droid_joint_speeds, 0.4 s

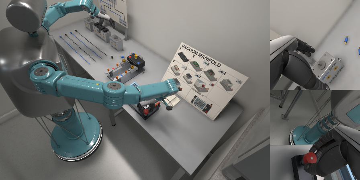R joints 97 45 -107 46 121 -107 -150, 487 -420 867, 0 1 -100, -86 51 1, 24, tips 15 26 124, 21 67 126, 4 64 125. L joints 88 62 -64 117 63 -84 52, 530 280 1013, 0 0 -100, -100 0 0, 96, tips 15 12 123, 21 -106 124, 4 -106 125. Torso joints 251. Base. Camera 217 -833 1636, 28 58 -77, 89 -45 -1

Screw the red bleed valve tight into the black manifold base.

[0.00, 0.01, 0.00, 0.05, -0.03, 0.01, -0.01, 0.92, 0.002, 0.021, -0.008, -0.001, -0.013, -0.007, 0.002, 0.001, -0.003, 0.00, 0.00, 0.00, 0.00, 0.00, 0.00, 0.00, 0.00, 0.000, 0.000, 0.000, 0.000, 0.000, 0.000, 0.000, 0.000, 0.000, 0.000, 0.000, 0.000, 0.000]
